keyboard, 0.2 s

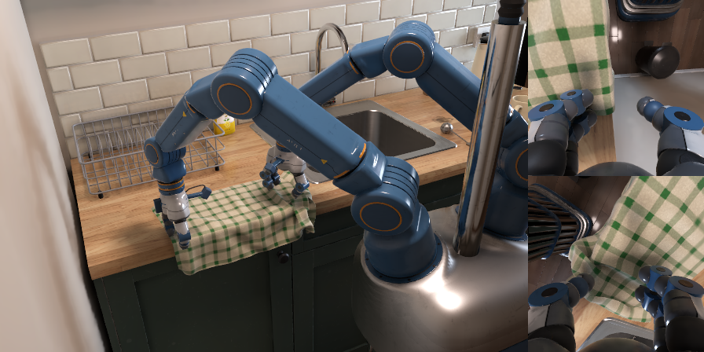R 25 636 1106, -8 99 6, -80 -10 60, 50, tips 0 -37 116, 15 36 117, -15 36 117. L -235 667 950, 3 100 -8, 39 -8 -92, 50, tips 0 37 116, 15 -36 117, -15 -36 117. Camera 1604, -2 48 88, 100 5 0

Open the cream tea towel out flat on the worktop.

R> f7 w18 i3 j4 L> x1
